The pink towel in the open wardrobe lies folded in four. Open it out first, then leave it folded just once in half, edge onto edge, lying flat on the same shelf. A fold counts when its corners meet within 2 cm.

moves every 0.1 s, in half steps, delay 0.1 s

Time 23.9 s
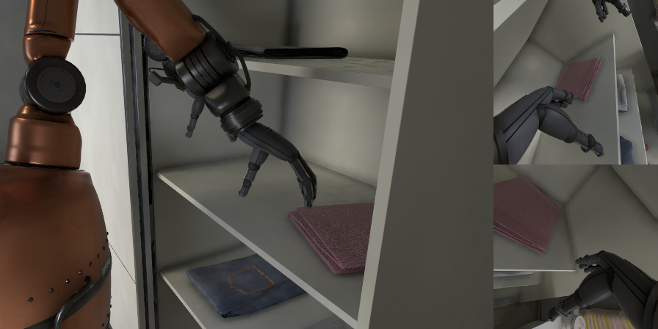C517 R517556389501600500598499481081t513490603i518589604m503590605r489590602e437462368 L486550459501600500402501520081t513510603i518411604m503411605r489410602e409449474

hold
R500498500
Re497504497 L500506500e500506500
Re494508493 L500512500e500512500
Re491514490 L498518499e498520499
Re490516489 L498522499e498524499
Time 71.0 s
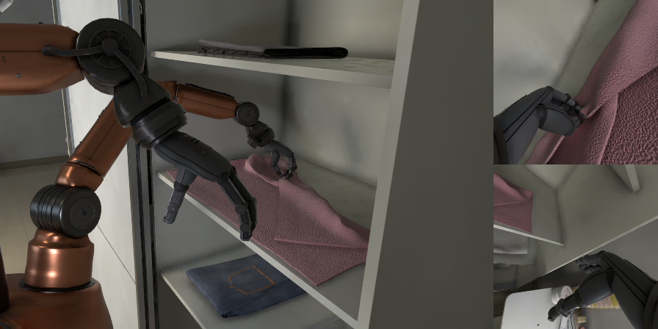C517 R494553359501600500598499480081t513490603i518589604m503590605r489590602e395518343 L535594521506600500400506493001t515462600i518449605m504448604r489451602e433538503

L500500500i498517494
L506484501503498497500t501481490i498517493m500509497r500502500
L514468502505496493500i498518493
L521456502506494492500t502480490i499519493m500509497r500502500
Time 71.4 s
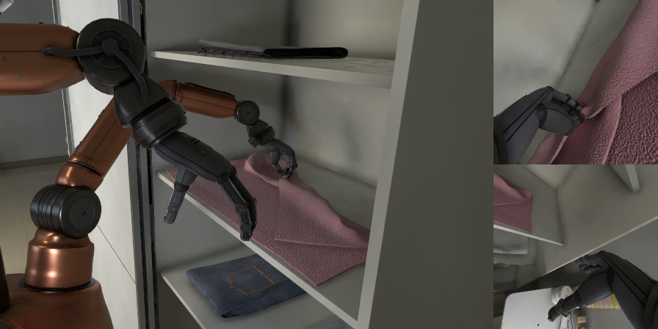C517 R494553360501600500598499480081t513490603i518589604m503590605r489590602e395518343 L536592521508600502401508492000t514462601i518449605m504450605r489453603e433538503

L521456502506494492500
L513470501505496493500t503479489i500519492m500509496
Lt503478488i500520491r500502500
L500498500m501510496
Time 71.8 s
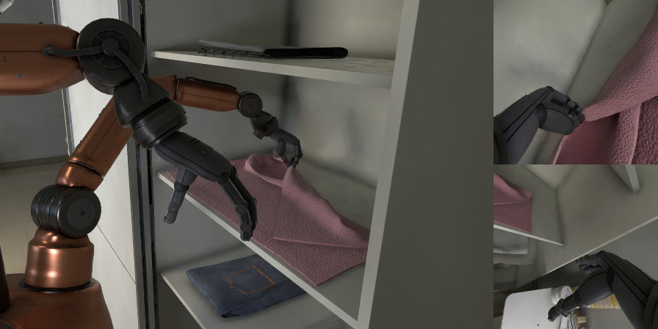C517 R494553359501600500598499480081t513490603i518589604m503590605r489590602e395518343 L539585521512599505401513489000t513462601i515449606m503450605r489454603e435536500

Lt504478488
hold
hold
hold
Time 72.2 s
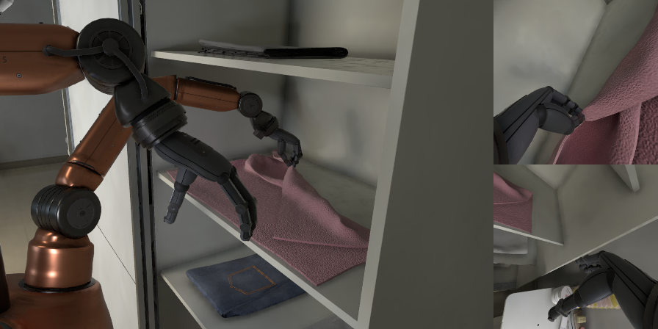C517 R494553360501600500598499480081t513490603i518589604m503590605r489590602e395518343 L539585522513599506402513489000t513462602i514449605m503451605r489456603e435536500

hold
hold
L528478512496496489500e512518512
L553460523492490479500e527530518
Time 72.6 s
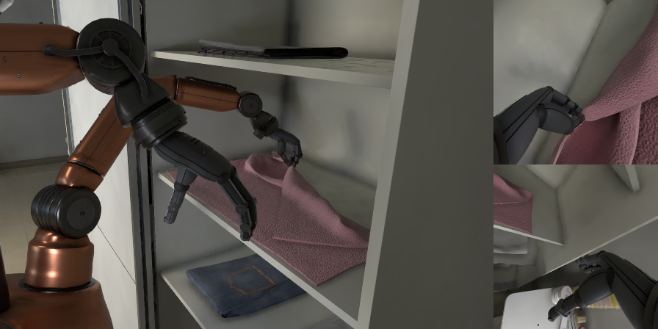C517 R494553359501600500598499480081t513490603i518589604m503590605r489590602e395518343 L540584522513599505402514488000t513462602i514449605m503451605r489456603e435536500

L563466530493488475500
L563480525496486474500
L561492525498486471500
L559502524500484470500
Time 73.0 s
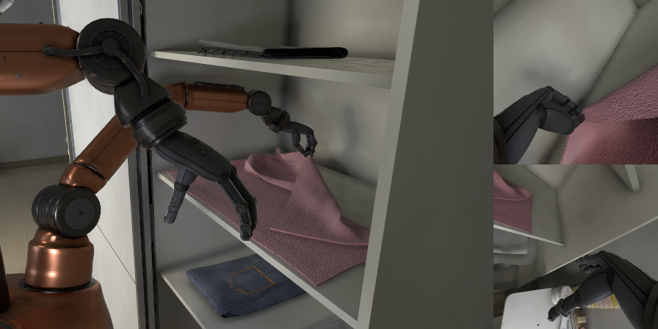C517 R494553360501600500598499480081t513490603i518589604m503590605r489590602e395518343 L554578527531595503407531478000t513462601i514449605m504450606r489456603e441543503

L556514522503482473500i502521491
L554520517505480478500
L551528513506480487500r500501500
L549532513507478494500m500511495
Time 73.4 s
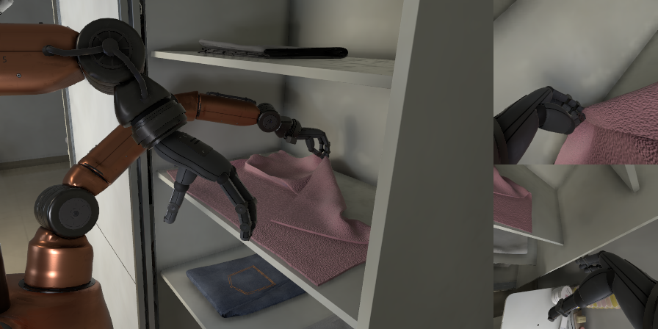C517 R494553360501600500598499480081t513490603i518589604m503590605r489590602e395518343 L566581532546588510418547468000t515462602i519449606m504450606r489456603e449547501

L547536512511476496500t502477488
L544532508511478496500
L526518505
L509506504503494499500t502477487
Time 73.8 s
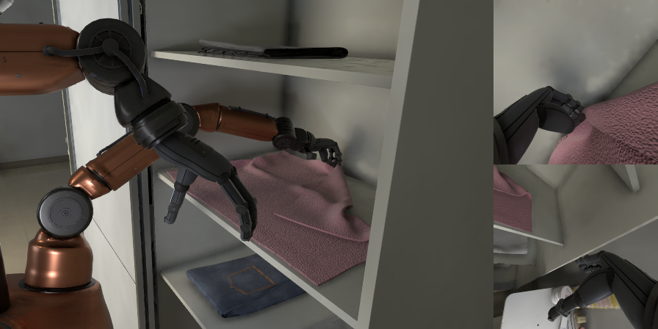C517 R494553359501600500598499480081t513490603i518589604m503590605r489590602e395518343 L576588534546586522425551459000t515462602i520449606m502450606r489457603e462551490

Lr500501499
hold
hold
hold
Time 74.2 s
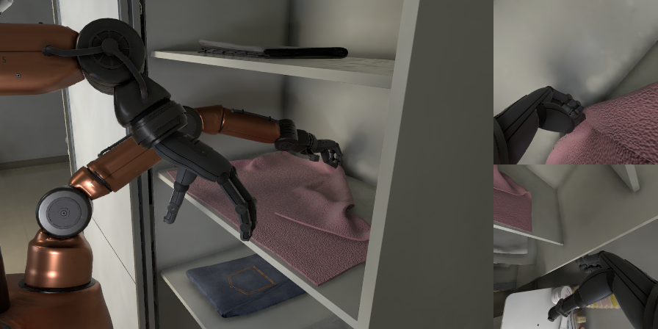C517 R494553359501600500598499480081t513490603i518589604m503590605r489590602e395518343 L576588535546586523425551458000t515462602i520449606m502450606r489458602e464552488

hold
L501510503
L501518503
L502514501t501485492i497516493m501509496r500498501
Lt499499499i498507497m501503498r500493501
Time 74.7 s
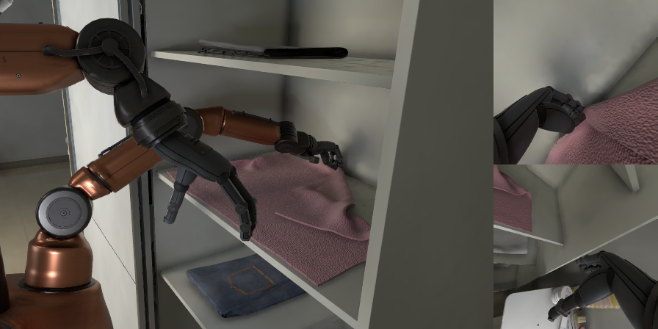C517 R494553360501600500598499480081t513490603i518589604m503590605r489590602e395518343 L576590535546586523425551458000t515462602i520449606m502450606r489458602e465553488

Lt498510502i499500499m501499499r500493500
Lt499511503r500493500
Lt499511503
Lt500511501i500494500m500495500r500493500
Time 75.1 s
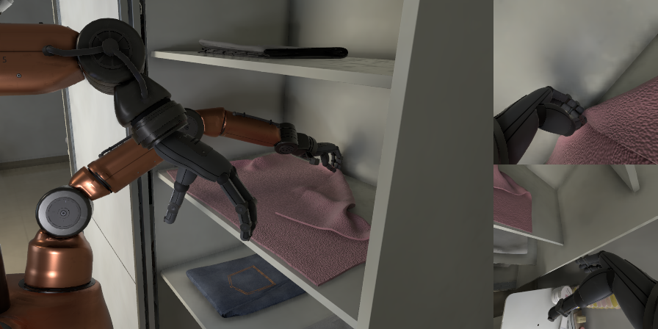C517 R494553360501600500598499480081t513490603i518589604m503590605r489590602e395518343 L576591535546586523425551458007t513469604i518449605m503449605r489451602e465553488

L500498500t500507500i500493500m500494500r500493500
Li500495500
Lt500501500
Lt500505500i500495500m500494500r500495500
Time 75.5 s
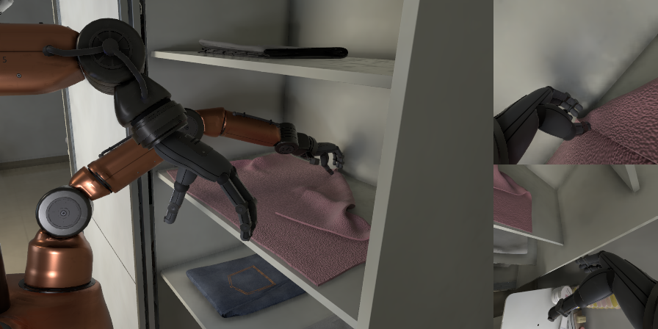C517 R494553360501600500598499480081t513490603i518589604m503590605r489590602e395518343 L577591535546586523425551458022t513478605i518443605m503444605r489443602e465553488

L500498500t500506500i500494500m500494500r500494500
Lm500495500
Lt500504500
Lt500504500
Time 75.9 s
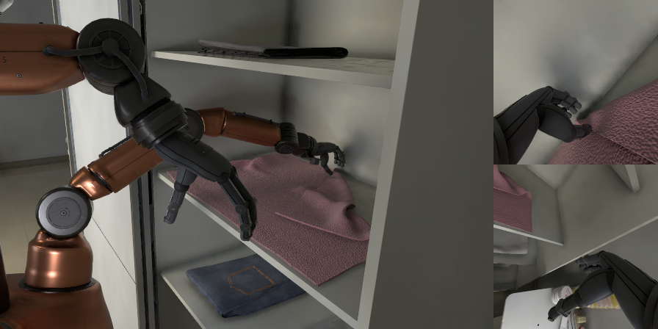C517 R494553360501600500598499480081t513490603i518589604m503590605r489590602e395518343 L577591535546586523425551458033t513483604i518437605m503437605r489437602e465553488

hold
L498494499
L500476500
L498456499t500504500i500498500m500498500r500498500
L490446489501502503500t500502500
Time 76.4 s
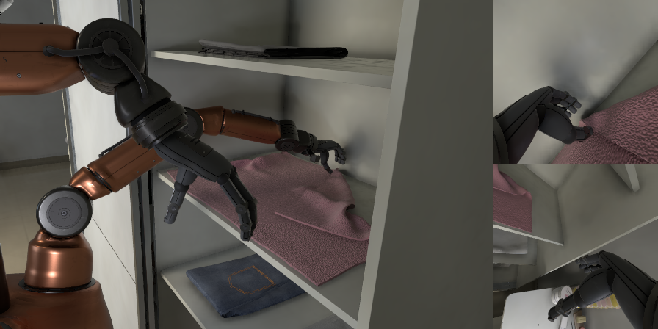C517 R494553360501600500598499480081t513490603i518589604m503590605r489590602e395518343 L577587535546586523425551458036t512486604i518437605m503437605r489436602e465553489

L480444476502502505500t500503500i500496500m500496500r500496500
L473444462503500508500
L468448458505500509500
L479468473
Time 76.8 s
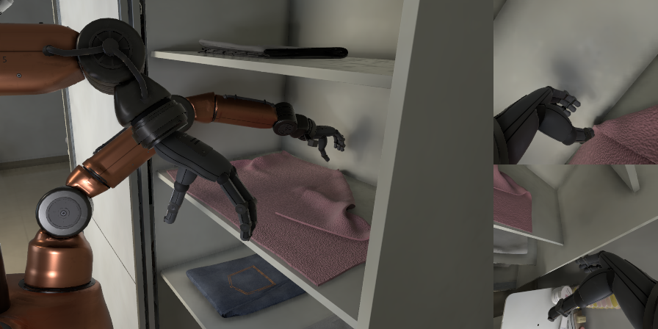C517 R494553360501600500598499480081t513490603i518589604m503590605r489590602e395518343 L572576529543587524423549459043t512489604i518433605m503433605r489433602e460546487

L491488490501500503500
hold
L500500500
L496500494500502500500
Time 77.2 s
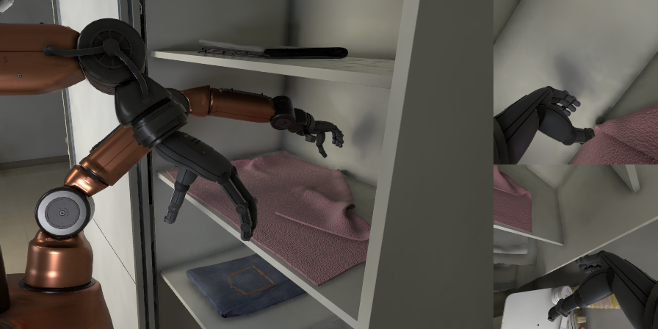C517 R494553360501600500598499480081t513490603i518589604m503590605r489590602e395518343 L570573527541588525422548460044t512489604i518433605m503433605r489432602e457542485

L482502470497516503500
L466504442493530506500
L455504428493536506500
L455506424491538505500
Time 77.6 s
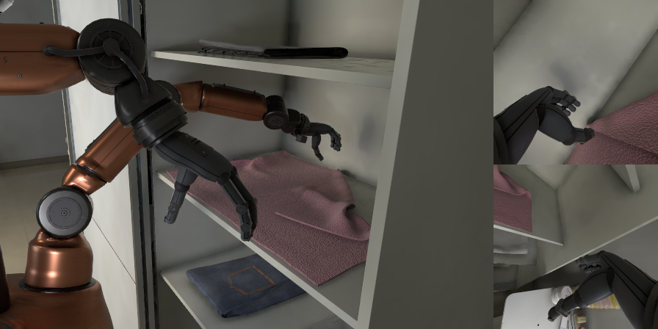C517 R494553360501600500598499480081t513490603i518589604m503590605r489590602e395518343 L565574518542589517416545470044t512489604i518433605m503433605r489432602e452538487

L457508423491538505500
L459506423493538506500
L457504423493538506500
L457506424493538506500
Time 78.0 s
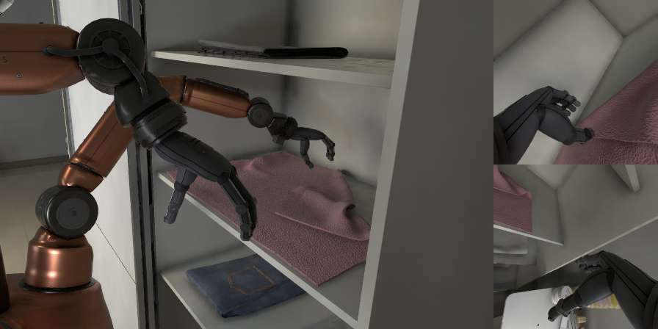C517 R494553360501600500598499480081t513490603i518589604m503590605r489590602e395518343 L557576502541591501409541492044t512489604i518433605m503433605r489432602e441534493

L458508425492538508500e470514539
L461510429496538509500
L463510434503536514500
L465514435508534517500
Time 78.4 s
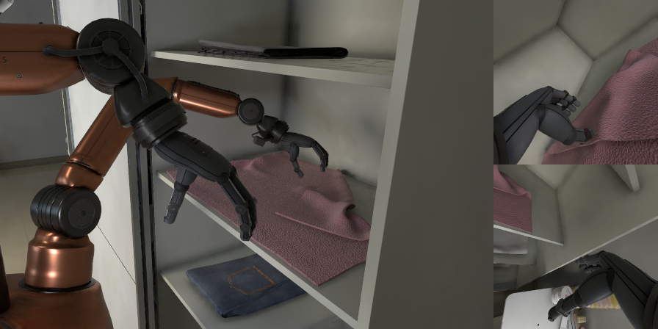C517 R494553360501600500598499480081t513490603i518589604m503590605r489590602e395518343 L548578486534593489408535517044t512489604i518433605m503433605r489432602e434536500

L466516437512532518500
L467518440512530518500
L468516438511530520500
L468518438513532521500
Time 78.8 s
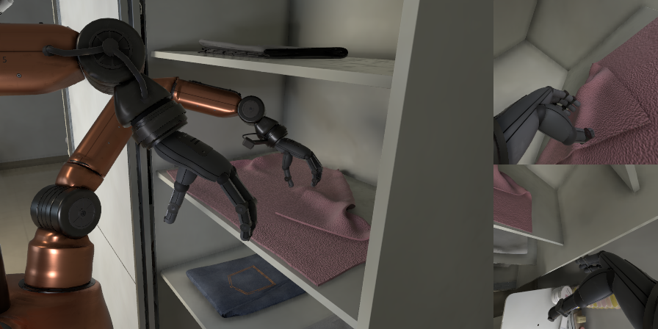C517 R494553360501600500598499480081t513490603i518589604m503590605r489590602e395518343 L540582472518598491411521540044t512489604i518433605m503433605r489432602e435536500

L468518438514532519500
L471516442513528516500
L481510463506518511500
L492502488502506505500
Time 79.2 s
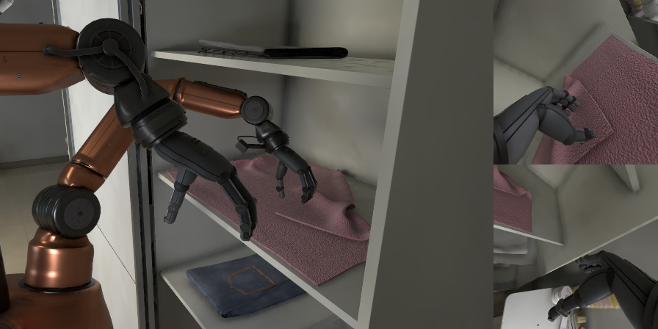C517 R494553359501600500598499480081t513490603i518589604m503590605r489590602e395518343 L533586460504600498420505560044t512489604i518433605m503433605r489432602e439537497

hold
hold
L495524507
L491546511
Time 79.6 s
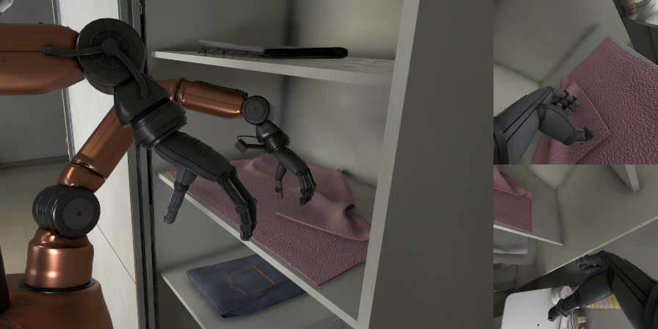C517 R494553359501600500598499480081t513490603i518589604m503590605r489590602e395518343 L533586459503600498420504560044t512489604i518433605m503433605r489432602e440537497

L493544510
L497528503
L500512500
L500504500
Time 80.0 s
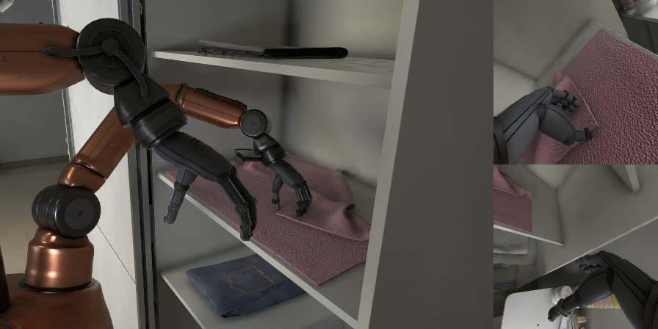C517 R494553360501600500598499480081t513490603i518589604m503590605r489590602e395518343 L532594461503600498420504560044t512489604i518433605m503433605r489432602e439538499

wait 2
L500504500
Li499499500
L500504500t501500500m500499500
hold
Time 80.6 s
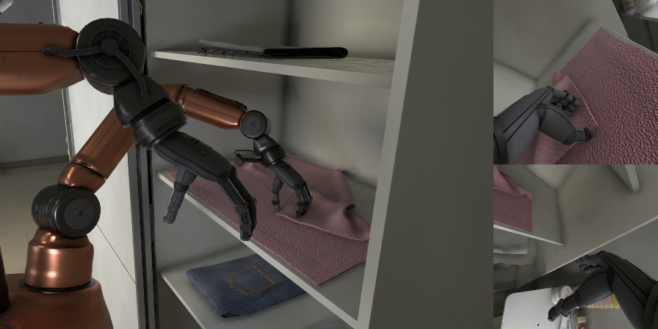C517 R493553360501600500598499480081t513490603i518589604m503590605r489590602e395518343 L532595461503600498420504560044t512489604i517433605m503433605r489432602e439538499

hold
Lt500494500i500503500m500501500r500506500
Lt501481497i500510499m500505499
Lt502470492i500517497m500509498
Lt503470490i500519496m500511498r500504500
Lt502479492i500516496m500510499r500506500
